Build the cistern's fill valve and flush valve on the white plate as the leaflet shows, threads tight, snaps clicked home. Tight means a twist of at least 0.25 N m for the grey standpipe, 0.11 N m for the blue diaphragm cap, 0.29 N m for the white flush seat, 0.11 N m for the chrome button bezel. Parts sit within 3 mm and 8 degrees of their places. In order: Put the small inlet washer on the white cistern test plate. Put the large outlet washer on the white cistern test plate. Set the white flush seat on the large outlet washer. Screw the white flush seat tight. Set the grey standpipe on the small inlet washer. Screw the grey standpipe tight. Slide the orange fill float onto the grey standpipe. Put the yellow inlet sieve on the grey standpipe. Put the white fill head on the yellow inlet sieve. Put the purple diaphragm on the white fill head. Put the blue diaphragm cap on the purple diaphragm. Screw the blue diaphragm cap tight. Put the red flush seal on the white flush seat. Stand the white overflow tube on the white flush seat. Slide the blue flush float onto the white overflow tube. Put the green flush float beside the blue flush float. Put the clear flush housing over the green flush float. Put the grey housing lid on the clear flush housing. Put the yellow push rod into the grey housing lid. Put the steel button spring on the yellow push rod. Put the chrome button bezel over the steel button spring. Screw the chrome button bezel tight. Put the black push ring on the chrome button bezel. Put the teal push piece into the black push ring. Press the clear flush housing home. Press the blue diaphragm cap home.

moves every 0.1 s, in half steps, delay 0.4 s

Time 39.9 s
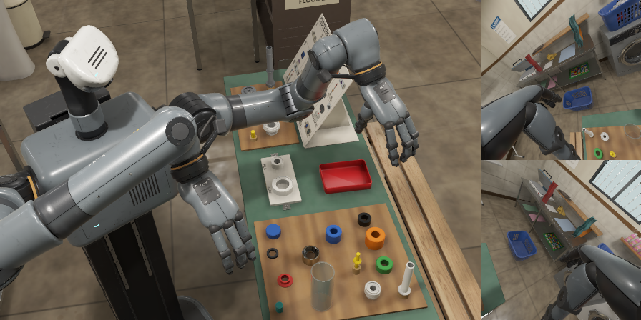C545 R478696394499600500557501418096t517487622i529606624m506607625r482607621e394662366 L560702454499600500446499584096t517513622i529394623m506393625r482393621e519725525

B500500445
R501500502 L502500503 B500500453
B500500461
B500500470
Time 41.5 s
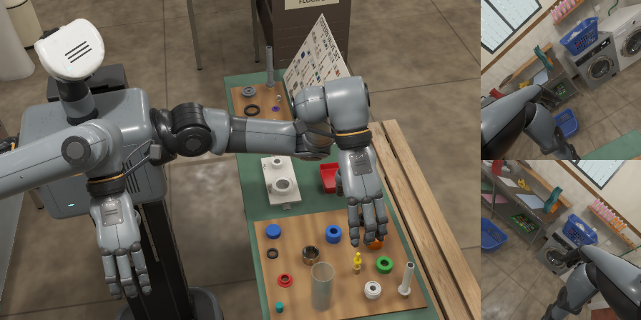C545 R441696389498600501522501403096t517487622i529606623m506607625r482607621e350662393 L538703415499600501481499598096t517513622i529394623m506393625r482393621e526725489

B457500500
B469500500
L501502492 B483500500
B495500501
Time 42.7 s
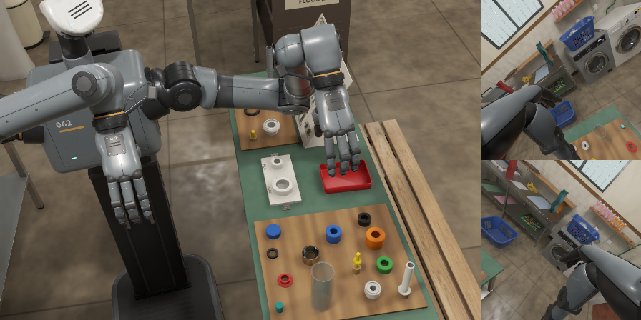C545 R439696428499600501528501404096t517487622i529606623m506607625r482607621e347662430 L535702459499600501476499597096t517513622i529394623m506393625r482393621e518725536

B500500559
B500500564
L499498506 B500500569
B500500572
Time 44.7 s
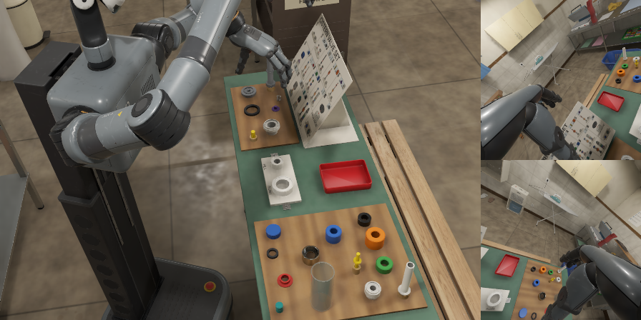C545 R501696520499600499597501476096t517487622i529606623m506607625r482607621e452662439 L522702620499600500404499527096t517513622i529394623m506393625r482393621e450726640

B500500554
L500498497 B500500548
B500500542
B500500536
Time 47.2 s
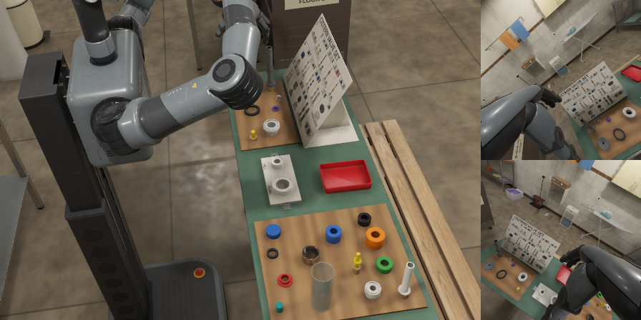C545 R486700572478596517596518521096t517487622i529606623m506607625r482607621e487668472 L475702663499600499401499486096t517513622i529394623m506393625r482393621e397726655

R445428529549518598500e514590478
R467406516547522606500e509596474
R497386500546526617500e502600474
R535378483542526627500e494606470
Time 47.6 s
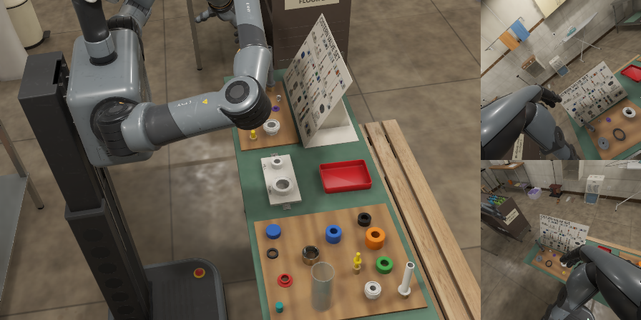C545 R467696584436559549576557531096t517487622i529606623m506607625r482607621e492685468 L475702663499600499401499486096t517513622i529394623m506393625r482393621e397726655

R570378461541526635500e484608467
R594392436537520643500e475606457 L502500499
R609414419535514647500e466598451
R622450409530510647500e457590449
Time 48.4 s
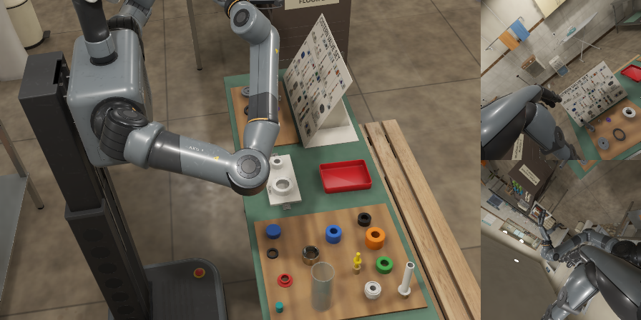C545 R481650576488424564459562567096t517487622i529606623m506607625r482607621e488720456 L475703663499600499401499486096t517513622i529394623m506393625r482393621e397726655

R639630402516526621500e435568470
R610656403514526617500e432562472
R577672404512526614500e431554475
R543678409508524609500e431546475
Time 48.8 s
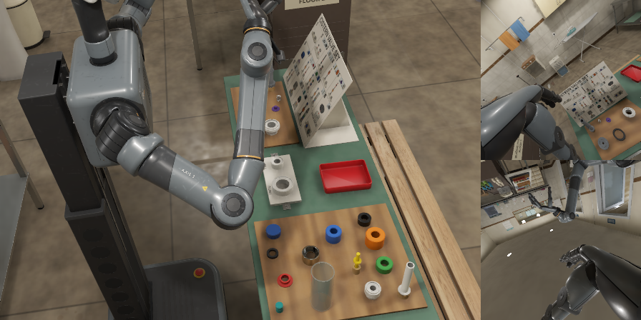C545 R519658553575454547439478576096t517487622i529606623m506607625r482607621e474740443 L475702663499600499401499486096t517513622i529394623m506393625r482393621e397726655

R513678415506522603500e432540477
R491670418503524595500e435532480
R481656413498528584500e439526482
R476640410494528575500e444522486
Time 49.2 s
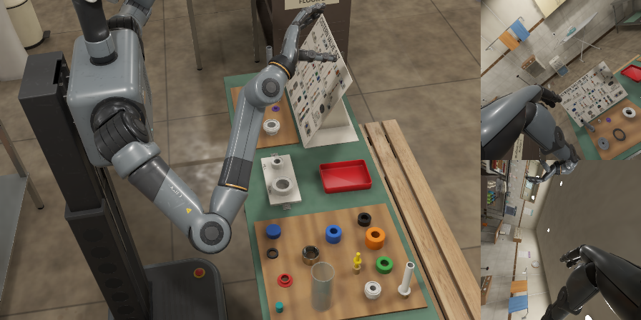C545 R541694532592526530491438578096t517487622i529606623m506607625r482607621e459751437 L475703663499600499401499486096t517513622i529394623m506393625r482393621e397726655

R470626409493528566500e449518490
R464612410491528560500e453516492
R458596419491524553500e459512494
R456578431491520546500e464508494
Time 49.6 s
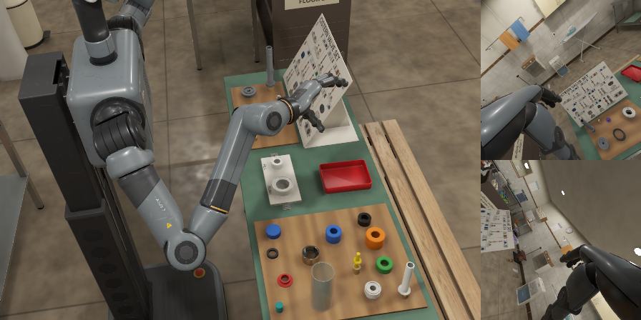C545 R539732513561577517545449573096t517487622i529606623m506607625r482607621e445757433 L475703663499600499401499486096t517513622i529394623m506393625r482393621e397726655

R457564442492518540500e469506495
R461552452493514532500e475504496
R468538461494512526500e480504497
R476526473495508518500e488502496
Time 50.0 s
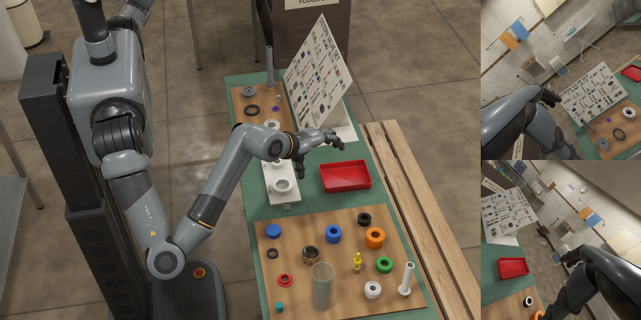C545 R529755494526597505573477564096t517487622i529606623m506607625r482607621e435761432 L475703663499600499401499486096t517513622i529394623m506393625r482393621e397726655

R486516483498504511500e493500497
R493508493499502506500e497500500
hold
hold
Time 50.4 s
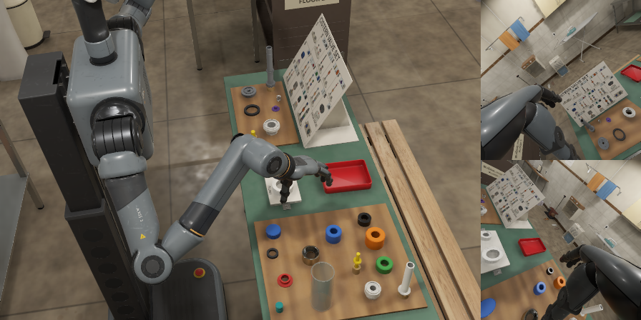C545 R521765485505600500582496557096t517487622i529606623m506607625r482607621e431761431 L475703663499600499401499486096t517513622i529394623m506393625r482393621e397726655

R493518497 L504520495500504500500e483506497
R487540495498498501500 L508546490500508500500e465512493
R478562493500496500500 L512572482500512500500e448516488
R473580490500496500500 L517590479500516500500e451528483
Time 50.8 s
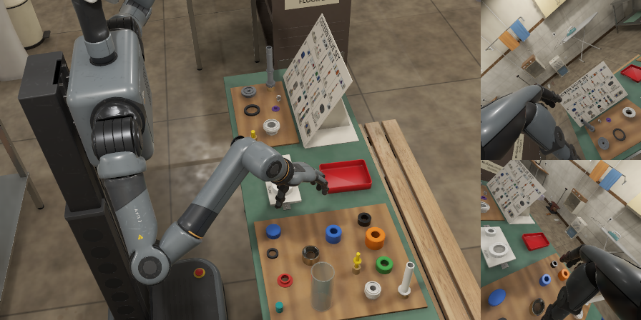C545 R519767483500600499583500555096t517487622i529606623m506607625r482607621e430762431 L475702663499600499401499486096t517513622i529394623m506393625r482393621e397726655

R467594491500494500500 L518602477500520500500e464544476
R464600494 L518608477499520498500
R463604492499496498500 L518610477500520500500
R461602490499494498500 L516610477500520500500
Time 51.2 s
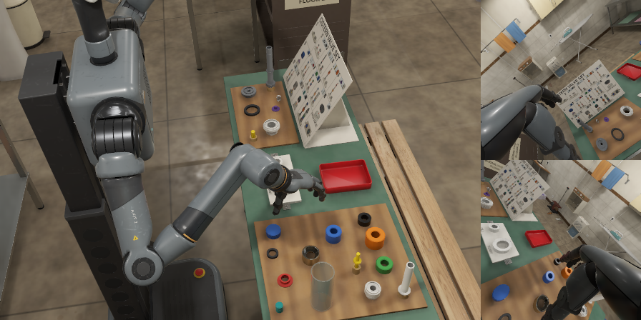C545 R515777482500600499582501557096t517487622i529606623m506607625r482607621e420763431 L477714661499600500400499493096t517513622i529394623m506393625r482393621e388729653

R464594491500494500500 L513610476500520500500
R467584491500496500500 L513610476499518498500
R475566493500496500500 L517610476499518498500
R483546497 L519608475500520500500
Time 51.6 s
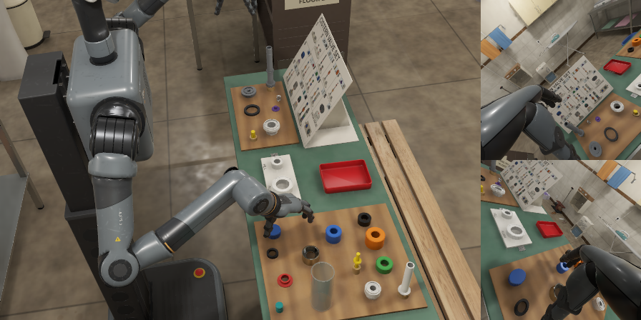C545 R509796480500600498580501559096t517487622i529606623m506607625r482607621e408763432 L481734656499600499400499506096t517513622i529394623m506393625r482393621e384737648

R492524499 L519608475500520500500
L517608476502520499500
R500500500 L516608474502520499500
L516606474500520500500
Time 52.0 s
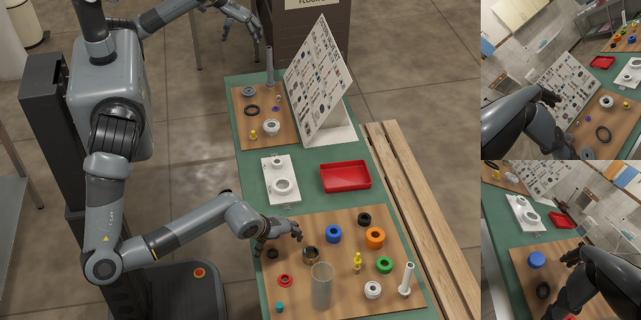C545 R501815478500600498578501563096t517487622i529606623m506607625r482607621e399762434 L485761650499600499403499523096t517513622i529394623m506393625r482393621e380746641

L519606475499520498500
L517608476499518498500
L516604477502518499500
L512594479502518499500
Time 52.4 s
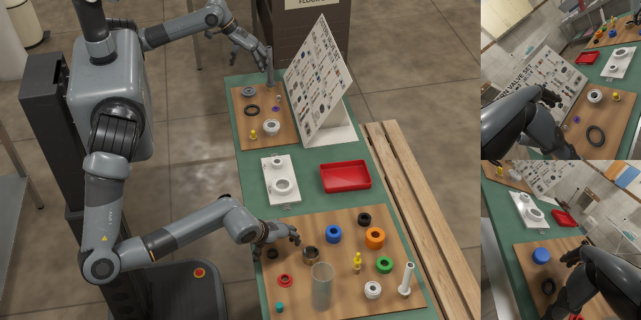C545 R501817478500600498578501563096t517487622i529606623m506607625r482607621e398762434 L489785644499600500407499537096t517513622i529394623m506393625r482393621e381751638

L510574483500514500500
L508552484500508500500
L504526492
hold
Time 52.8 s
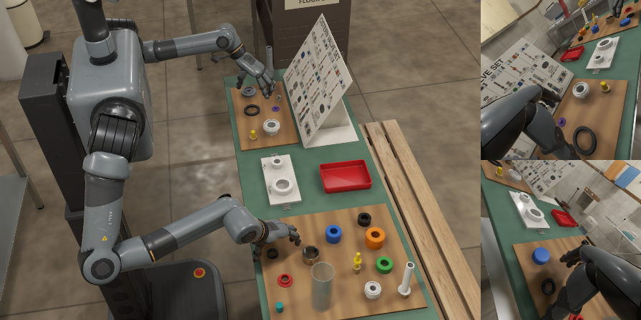C545 R501817478500600498578501563096t517487622i529606623m506607625r482607621e398762434 L492805640499600500413499549096t517513622i529394623m506393625r482393621e384755636

hold
R500500500
hold
hold
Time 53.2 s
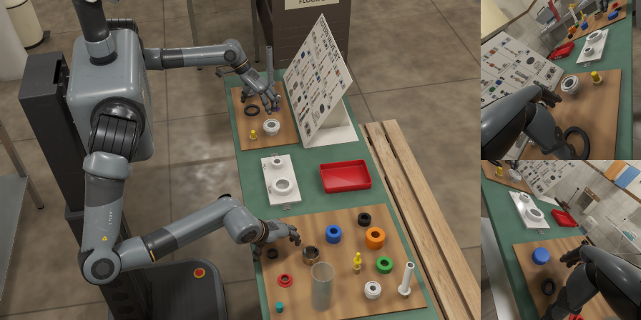C545 R501817478500600498578501563096t517487622i529606623m506607625r482607621e398762434 L494817637499600500416499555096t517513622i529394623m506393625r482393621e388757634

Rm500499500
Rm500485500r501492501
Rm500453486r503463497
Ri500499500m500444466r505437472
Rm500456454r504445451
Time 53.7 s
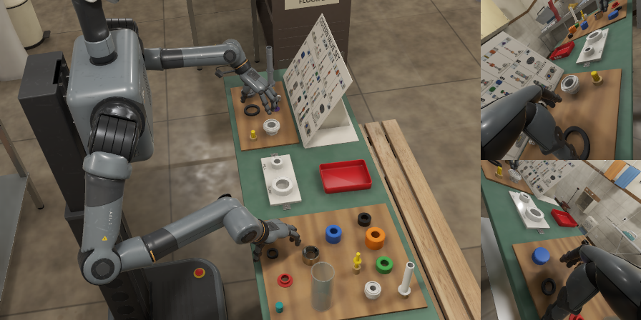C545 R501817478500600498578501563096t517487622i529606623m506607625r482607621e398762434 L494817637499600500416499555096t517513622i529394623m506393625r482393621e388757634

Rm500481464r502471454
Rr500493474
Rm500499494
Rm500499498r500500495
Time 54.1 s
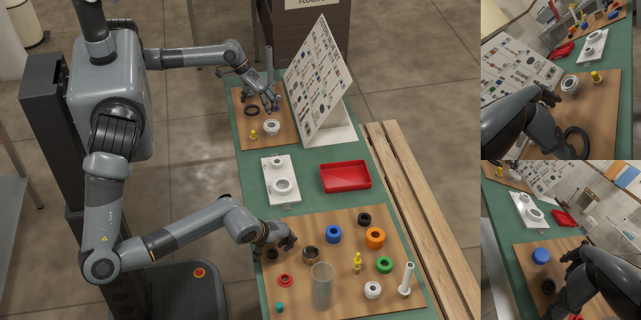C545 R501817478500600498578501563073t517487622i529605624m506549594r487546596e398762434 L494817637499600500416499555096t517513622i529394623m506393625r482393621e388757634

Rr500501496 Lm500501500
Lm500515500r501508501
Lm500547486r503537497
Li500501500m500556466r505562472
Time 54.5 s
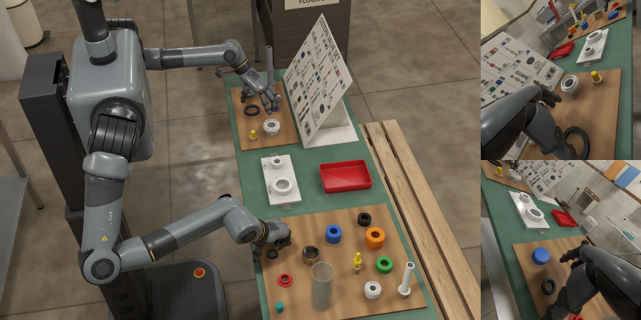C545 R501817478500600498578501563071t517487622i529605623m506544576r487539571e398762434 L494817637499600500416499555096t517513622i529394623m506393625r482393621e388757634

Lm500544454r504556453
Lm500519464r502529451
hold
L502500499500502500500m500501494r500500490
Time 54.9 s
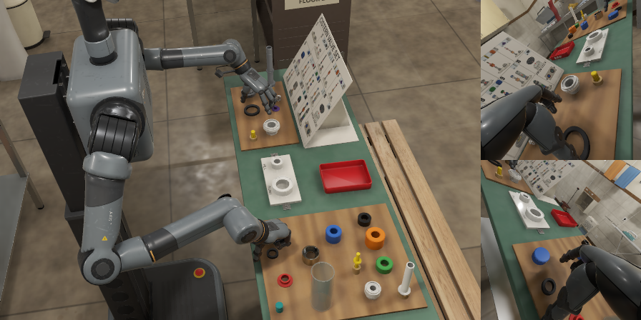C545 R501817478500600498578501563071t517487622i529605623m506544575r487540567e398762434 L494817637499600500416499555080t517513622i529394624m506437612r485431617e388757634

Lr500500496
R500504500t500505502i499489502 L500500500r500500498
R501512502t500511502i499484500
R502518503i499485498
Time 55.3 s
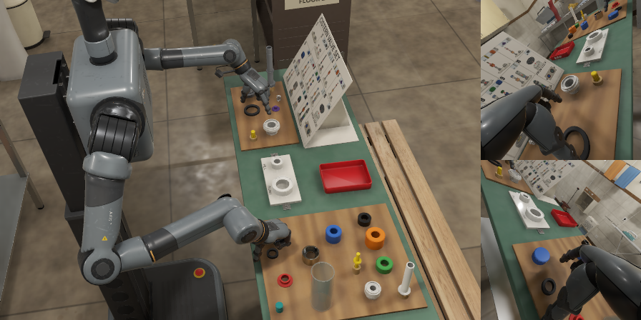C545 R501817478500600498578501563071t517487622i529605623m506544575r487540567e398762434 L494817637499600500416499555071t517513622i529395624m506456576r487460569e388757634

R501522502t500511500i499488491
R500522500t500510496i499488485
R500522500t500510491i499490487
R501520502t500512485i500497493
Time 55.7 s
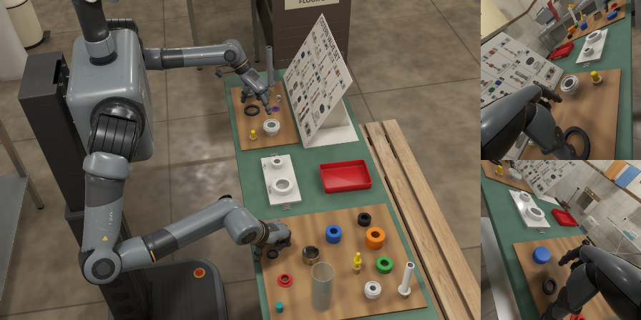C545 R501819479500600498578501563057t517494624i528592625m506544575r487540567e399763434 L494817637499600500417499555071t517513622i529395624m506456575r487460567e388757634

R501518502t500510490i500501500
R500518500t500502500i500496499m500500499r500500498
R498516501t500498501i500498500m500501500r500500499
R498512501t500499499i500501500m500501500e497506510
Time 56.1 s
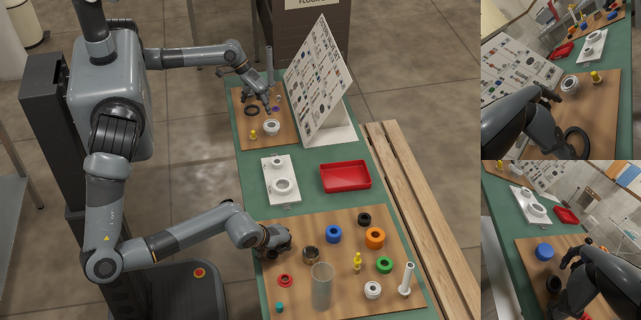C545 R501824479500600498578501563036t517508618i527577610m506544575r487540567e399763435 L494817637499600500417499555071t517513622i529395624m506456575r487460567e388757634

R499510498t500504495i500499499m500500499
R499508498t501508496i500496498m500500497r500500497
Ri500494498
Rt501506498i500495499m500500497r500500497
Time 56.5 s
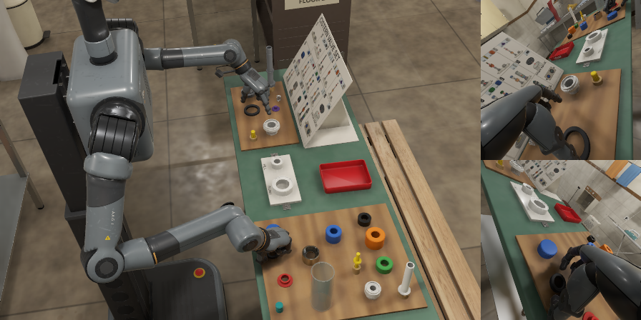C545 R501827479500600498578501563031t517512613i527575609m506544575r487540566e399764436 L494817637499600500417499555071t517513622i529395624m506456575r487460567e388757634

R500500500t499497499i500504501m500500503r500500503
hold
Rt499502500i499496501 L500504500t500495502i499510502
Rt500504500i500496501m500500501 L501510502t500489502i499516500
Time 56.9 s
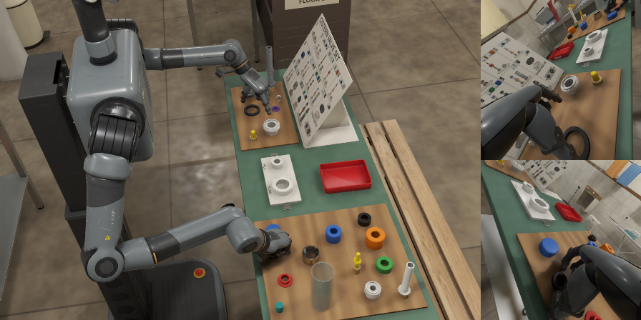C545 R501828479500600498578501563022t518519608i526572608m506544572r487540563e399765437 L494817637499600500417499555071t517513622i529395624m506456575r487460567e388757634

Ri499495500 L502514503i499515498
Rt500504500i499495500 L501516502t500489500i499512492
L501516502t500490496i499511486
Ri499495500 L500516503t500490491i499511487
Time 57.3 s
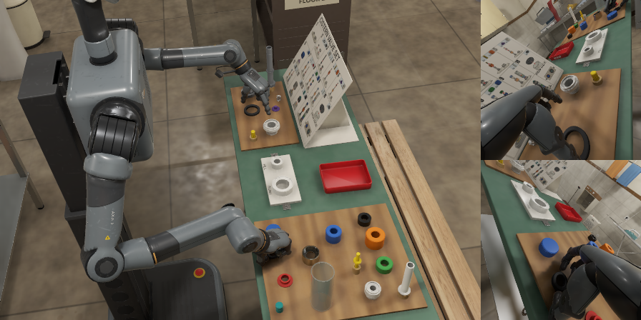C545 R501828479500600498578501563023t517519608i526572609m506544575r487540567e399765437 L494817637499600500417499555066t517511623i528400625m506456575r487460567e388757634

Rt500499499i500499499m500500499 L498518501t500488485i499510492
Rt501501499i500497498m500500497r500500497 L500518500t500489487i499510497
Rt501502499 L500516500t500490492i499511500
Rt501504499i500496499m500500497r500500497 L501514502t500490497i500505500
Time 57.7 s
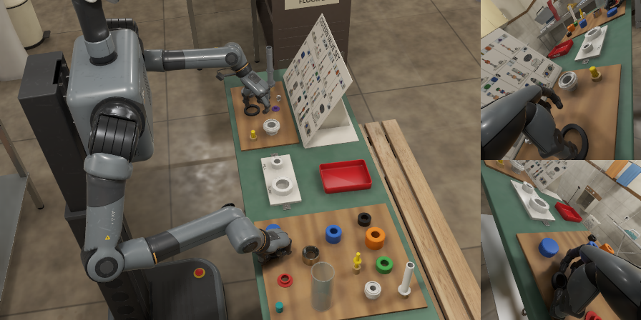C545 R501828479500600498578501563017t517523608i526567609m506544575r487540567e399765437 L494821637499600500417499555038t517494621i527422612m506456575r487460567e389758633

Rm500500497r500500497 L501514502t500489499i500504500
Rt500503499m500500497r500500497 L502514499t500499499i500501499m500500499
Rm500500497r500500497 L502512499t500503500i500502500
Rm500500497r500500497 L500510500t500500501
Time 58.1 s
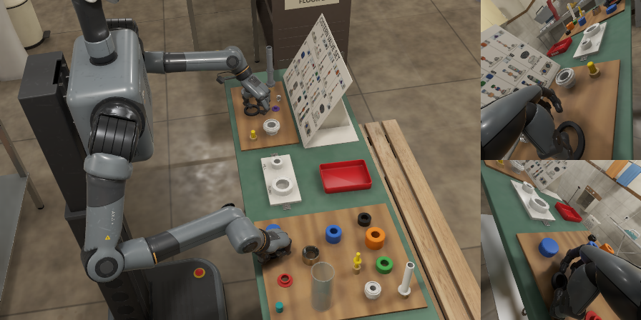C545 R501828479500600498578501563016t517523608i526567608m506544572r487540564e399765437 L494825637499600500417499555020t517481608i526433609m506456575r487460567e390759632

L500510500t500497500
Rm500500497r500501498 L499508498t500495500
Lt500499499i500501499
Lt501498499i500503499m500500499r500500498
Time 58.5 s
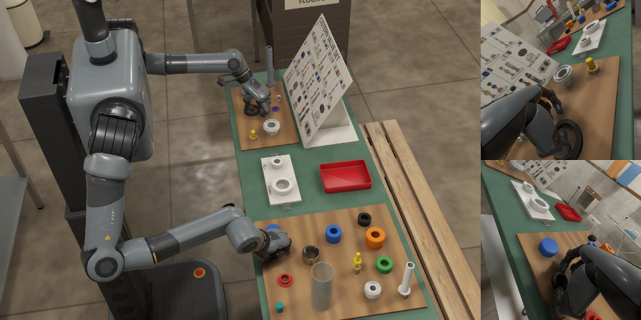C545 R501828479500600498578501563015t517524608i526567609m506544569r487540561e399765437 L495827637499600500417499555017t517479607i526434609m506456575r487460567e391760632

L500502500t501497499i500504499m500500497r500500497
Li500503499r500500497
Lt499499501i500497501m500500502r500500502
Lt499500501
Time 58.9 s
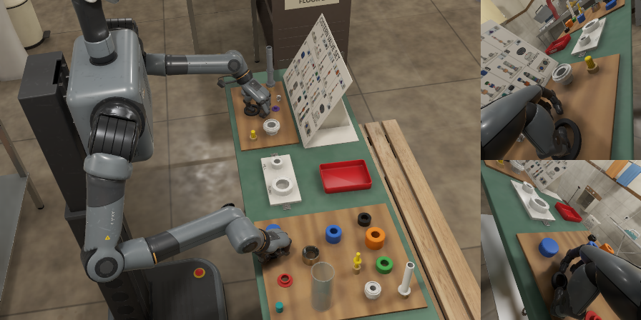C545 R501828479500600498578501563015t517524608i526567609m506544566r487541558e399765437 L495828637499600500417499555012t517475607i526436608m506456574r487460566e391760632

hold
hold
hold
hold
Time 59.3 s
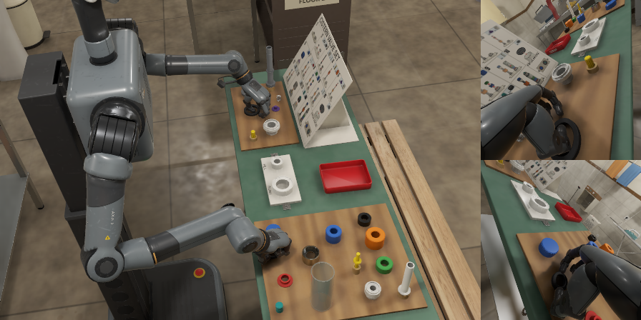C545 R501828479500600498578501563015t517524608i526567609m506544565r487541558e399765437 L495829637499600500417499555009t518472607i526436609m506456574r487460566e391760632

R500492500 Lt500498500i500502500
R500484500 Lt500496500i500505500
R500478500
R500474503 Lt500497500i500505500
R500462517 Li500505500
R504452537 Li500505500
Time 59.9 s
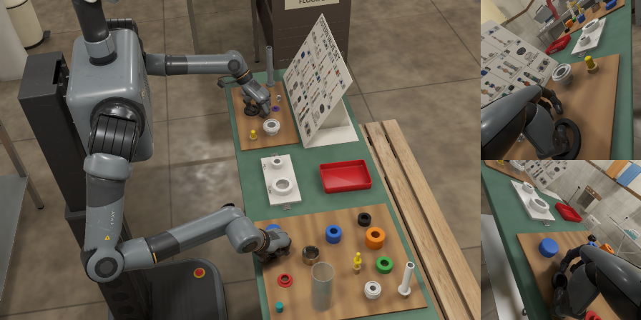C545 R501827479500600498578501563015t517524608i526567609m506544565r487541558e399764437 L495828637499600500417499555009t517471607i526436609m506456575r487460567e391760632

R507458569 Lt500498500i500505500
R508470595 Lt500497500i500505500
R510482605 Lt500496500i500505500
R511492607 Lt500500499i500500499
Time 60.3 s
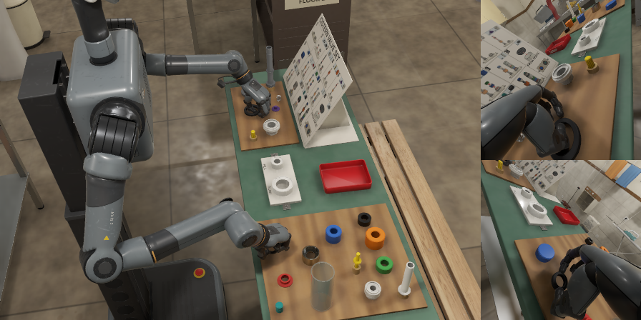C545 R501820481500600498578501563015t517524608i526567609m506544565r487541558e399765437 L495828637499600500417499555002t517468607i525442609m506456575r487460567e391760632

R511496607 Lt500498499i500502498m500501498r500500498
R513494608 Lt501496498i500503497m500500497r500500497
R514494610 L500500500t501496499
R512494611 Lt501496499i500504498m500500497r500500497
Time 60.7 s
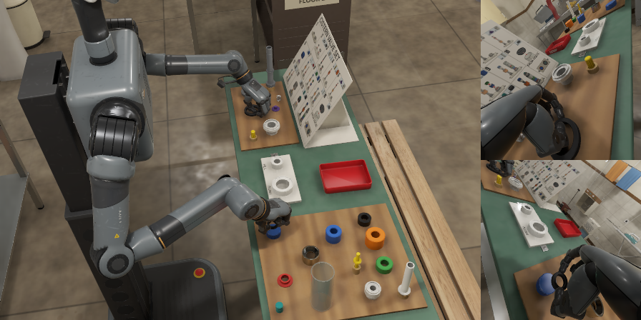C545 R503815498500600498578501563015t517524608i526567609m506544565r487541558e404770444 L495828637499600500417499555000t517466608i525446609m506456575r487460567e391760632

R508494609e550510550 Lm500500497r500500497
R506494606e563502531 Lm500500497
R508498605e578496521 Li500505498m500500497r500500497
R510500605t501503499i500494498r500501499e590488520
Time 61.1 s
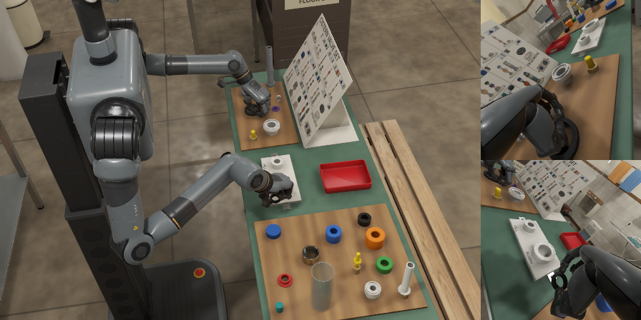C545 R506814522500600498578501563015t517524608i526567609m506544565r487541558e413775458 L495829637499600500417499555000t517465607i525446608m506456573r487460564e391760632

R510504601e593482521 Lm500500497r500500497
R507510593e586478525
R503520571e565480520 Lm500500497r500499498
R501524546e542484515
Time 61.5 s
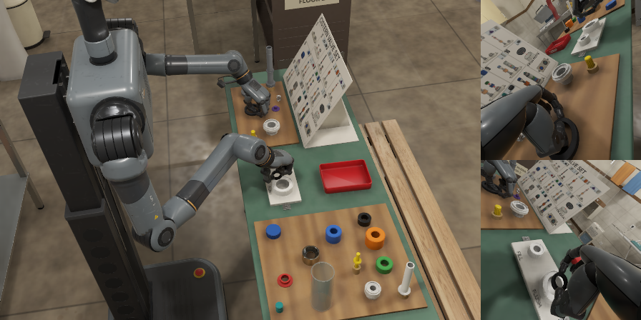C545 R508813548500600498578501563015t517524608i526567609m506544565r487541558e432775468 L494829637499600500417499555000t517465607i525447609m506456569r487460561e391760632

R499518523e521492505 Lm500500497r500499499
hold
Lm500499499r500499499
hold
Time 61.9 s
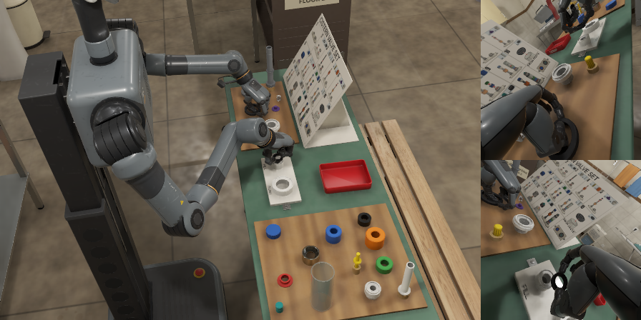C545 R509816566501600497578501563015t517524608i526567609m506544565r487542557e447771472 L495829637499600500417499555000t517465607i524447609m506456566r487459558e391760632

R502502499
R500510500e503496498
R498520501501500502500e509494496
R497522500e513494494
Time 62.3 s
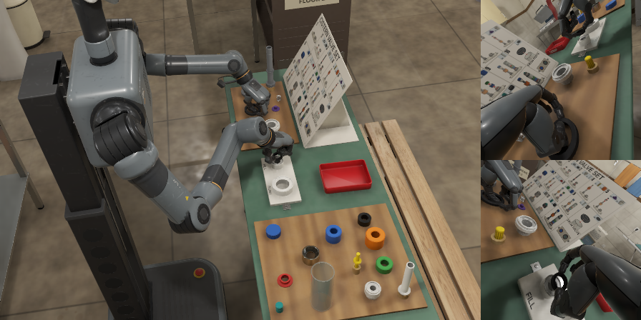C545 R509817568500600498578501563015t517524608i526567609m506544565r487542557e448771473 L495828637499600500417499555000t517465607i524447609m506456563r487458557e391760632

R497518500e511496495
R499510498
hold
hold
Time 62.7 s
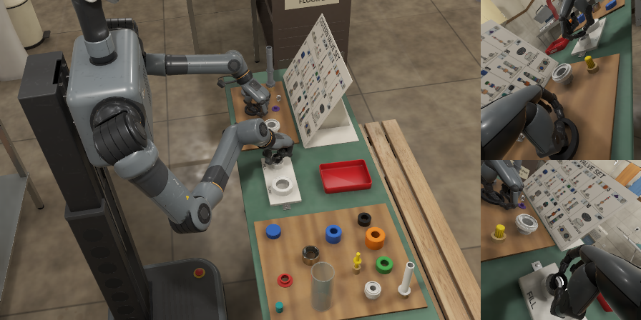C545 R509820568500600499578501563015t517524608i526567609m506544565r487542557e449770472 L495829637499600500417499555000t517465607i524447609m506455564r486458557e391760632

R500504500t501502499i500497499
Rt500500501i500499500
Rt500499500i500501500
Rt500498500i500502500
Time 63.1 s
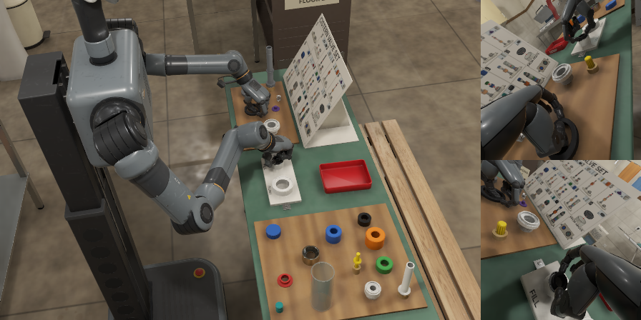C545 R509822568500600499578501563015t517524608i526567609m506544565r487542557e450770471 L494828637499600500417499555000t517465607i524447609m506455564r486458557e391760632

Rt500497500i500503500
Rt500496501i500503500
Rt500492501i501509500m500499504r500499503
Rt500494500i501510500m500500506r500498506
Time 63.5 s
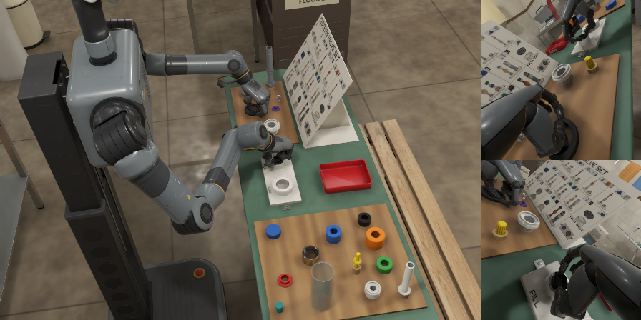C545 R509822568500600499578501563015t517524608i526568609m506544565r487542557e450770471 L494828637499600500417499555000t517465607i524447609m506455564r486458557e391760632

R500500500i501507500m500500507r500498507
Ri500501500m500500505r500499505
R500488500t501500500m500500504r500500504
R497468500
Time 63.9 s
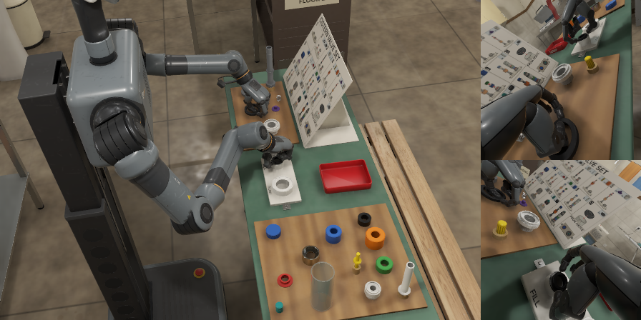C545 R509822568500600499578501563024t517518608i526574609m506544567r487542559e450770471 L494828637499600500417499555000t517465607i524447609m506455564r486458557e391760632

R506454488500502500500i500499500 L500496500
R523452469498506501500 L500488500
R542460448498510501500 L500480500
R557474428500514500500 L500474497
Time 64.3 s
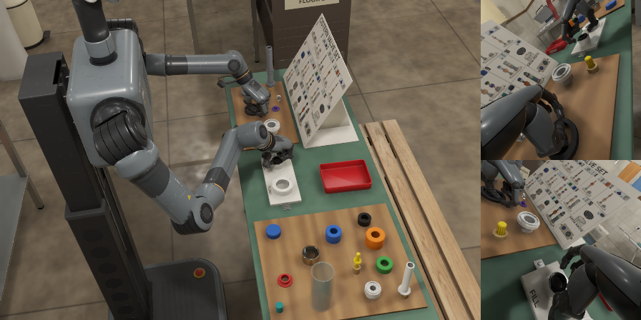C545 R509820568500600499578501563028t517515608i527577609m506544574r487540566e450770471 L495828637499600500417499555000t517465607i524447609m506455564r486458557e391760632

R566486417500516500500 L502464486
R570490415500516500500e513484456 L507450465500502500500
R570490415500516500500 L512448440500504500500
R571490413500516500500 L518458414500504500500
